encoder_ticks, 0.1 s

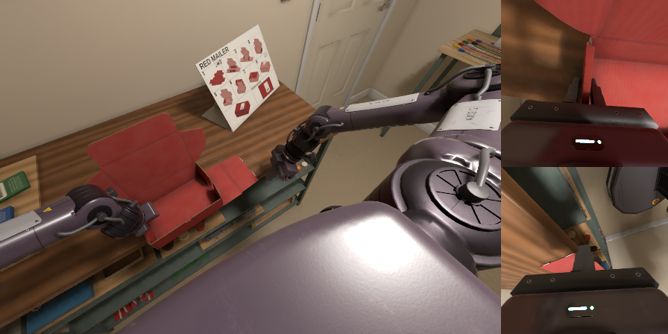R joints 89 83 -125 107 -36 11 43, 388 -313 888, 17 45 -88, -93 37 1, 0. L joints 82 33 -113 102 -55 -34 -22, 486 120 884, 39 2 -92, 7 -100 0, 20. Torso joints 819. Base. Head -34 56. Camera 107 -42 1519, 47 -31 -83, -56 -83 0
3056,2989,623,3271,1643,2170,2541,0,2975,2425,761,3212,1417,1661,1798,20,819,0,0,2048,1662,2682

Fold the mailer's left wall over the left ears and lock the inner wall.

3049,2994,621,3259,1651,2185,2538,0,2959,2416,741,3200,1461,1613,1787,25,818,0,0,2048,1662,2682
